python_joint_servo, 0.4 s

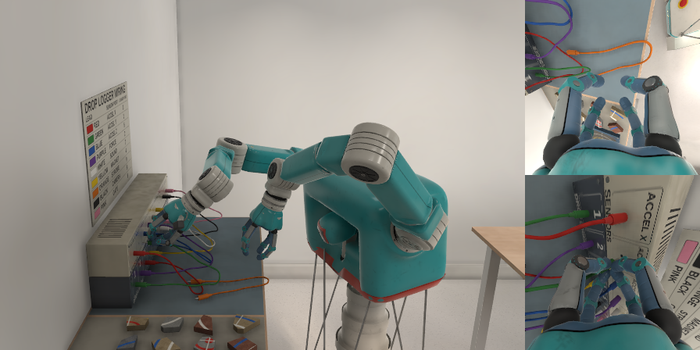R joints 110 22 -80 70 -122 90 -44, 637 -29 134, 69 -26 -68, 20 -83 52, 3, tips 0 -12 120, 6 0 118, 0 4 117, -13 0 122. L joints 138 51 -105 122 -75 56 -62, 405 69 108, 33 -12 -94, -87 -43 -25, 35, tips 0 24 123, 24 0 123, 0 -24 123, -24 0 123. Torso joints 282. Base. Camera 809 1115 650, -36 -89 -29, -93 37 2
right.servo_j([1.928, 0.381, -1.391, 1.223, -2.124, 1.575, -0.760])
right.gripper.move(0.003)
right.move_thumb(0.000, -0.012, 0.120)
right.move_index(0.006, 0.000, 0.118)
right.move_middle(0.000, 0.004, 0.117)
right.move_ring(-0.013, 0.000, 0.122)
left.servo_j([2.404, 0.882, -1.827, 2.134, -1.318, 0.985, -1.075])
left.gripper.move(0.035)
left.move_thumb(0.000, 0.024, 0.123)
left.move_index(0.024, 0.000, 0.123)
left.move_middle(0.000, -0.024, 0.123)
left.move_ring(-0.024, 0.000, 0.123)
torso.move(0.282)
base.move(0.000, 0.000, 0.000)

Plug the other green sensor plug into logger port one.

right.servo_j([1.922, 0.372, -1.396, 1.167, -2.128, 1.543, -0.797])
right.gripper.move(0.000)
right.move_thumb(0.000, -0.001, 0.114)
right.move_index(-0.005, 0.000, 0.110)
right.move_middle(0.000, -0.005, 0.111)
right.move_ring(0.007, 0.000, 0.109)
left.move_thumb(0.000, 0.025, 0.123)
